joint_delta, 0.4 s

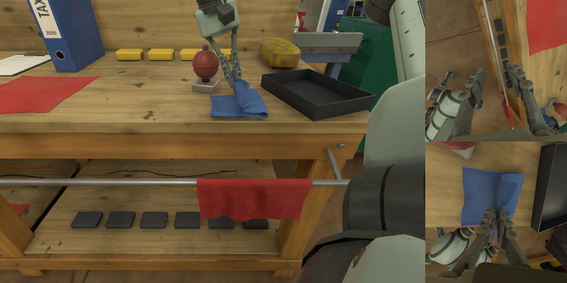R joints 140 63 -127 91 103 -115 65, 460 -464 934, -22 -22 -95, -67 -67 31, 4. L joints 134 26 -116 69 -50 80 -98, 651 103 1048, 25 -24 -94, 66 -67 34, 44. Torso joints 231. Camera 131 -62 1108, 58 -58 -57, -70 -71 0

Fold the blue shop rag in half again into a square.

R481438457485506500512502 L500500500499501501499500 T499
